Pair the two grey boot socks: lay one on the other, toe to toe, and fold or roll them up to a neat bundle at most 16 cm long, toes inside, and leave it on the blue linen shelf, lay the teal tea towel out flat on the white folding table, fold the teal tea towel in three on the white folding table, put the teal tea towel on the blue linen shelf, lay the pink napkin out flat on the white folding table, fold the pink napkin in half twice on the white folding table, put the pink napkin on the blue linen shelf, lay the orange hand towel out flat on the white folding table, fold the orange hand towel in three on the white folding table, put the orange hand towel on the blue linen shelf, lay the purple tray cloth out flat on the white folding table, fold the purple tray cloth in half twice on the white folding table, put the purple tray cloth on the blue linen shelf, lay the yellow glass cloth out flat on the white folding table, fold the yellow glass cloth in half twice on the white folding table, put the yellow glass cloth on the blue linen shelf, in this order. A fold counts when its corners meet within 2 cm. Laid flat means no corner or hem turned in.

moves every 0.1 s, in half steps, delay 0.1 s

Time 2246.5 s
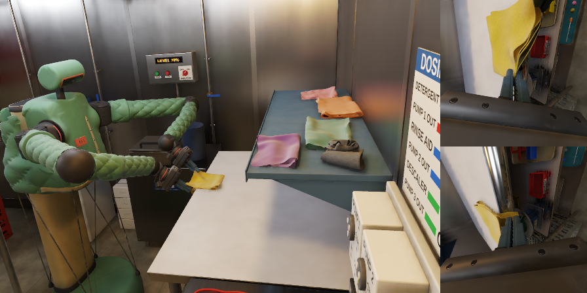C520 R451685627579562496438579503002e370600521 L459675655568563463445577530004e441623798

R493490499
R493488499
R493486499
R491484498
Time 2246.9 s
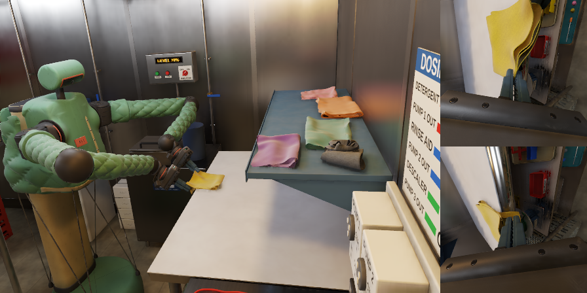C520 R450683626579562496438579503002e370599520 L459675655568563463445577530004e441623798

R493482496
R493482496
R493482496
R494484498
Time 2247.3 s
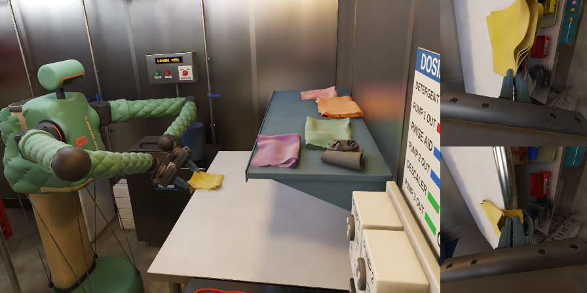C520 R449680626579562496438579503002e368598519 L459675655568563463445577530004e441623798

R497488500
R497490500e503494503
R497490500
R497490500
